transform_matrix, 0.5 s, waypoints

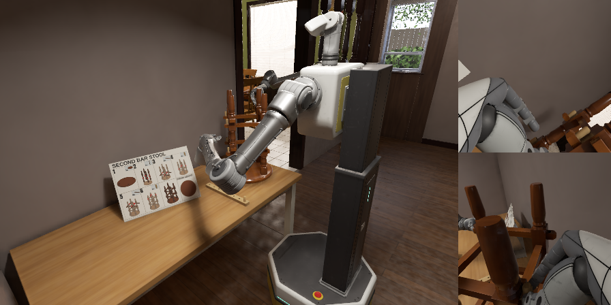R 608 -260 1025, -44 45 -78, 72 70 0, 0, tips 17 39 133, 17 61 135, 7 48 67, -11 46 60. L 575 166 933, 1 -100 0, -100 -1 0, 14, tips 15 -30 134, 16 -72 136, 7 -47 80, -11 -44 71. Base. Camera -406 1129 1411, 63 -68 -39, -75 -67 -4
right matrix: -0.542 0.717 -0.438 0.608 0.560 0.697 0.448 -0.260 0.627 -0.003 -0.779 1.025; gripper: 0.000; thumb: 0.017 0.039 0.133; index: 0.017 0.061 0.135; middle: 0.007 0.048 0.067; ring: -0.011 0.046 0.060
left matrix: -0.001 -1.000 0.015 0.575 -0.005 -0.015 -1.000 0.166 1.000 -0.001 -0.005 0.933; gripper: 0.014; thumb: 0.015 -0.030 0.134; index: 0.016 -0.072 0.136; middle: 0.007 -0.047 0.080; ring: -0.011 -0.044 0.071
base: 0.000 0.000 0.000

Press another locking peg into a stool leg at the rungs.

right matrix: -0.541 0.718 -0.438 0.608 0.561 0.696 0.447 -0.260 0.626 -0.004 -0.780 1.029; thumb: 0.024 0.064 0.122; index: 0.022 0.034 0.122; middle: 0.007 0.049 0.067; ring: -0.011 0.045 0.061
left matrix: -0.001 -1.000 0.015 0.575 -0.003 -0.015 -1.000 0.167 1.000 -0.001 -0.003 0.932; middle: 0.007 -0.047 0.079
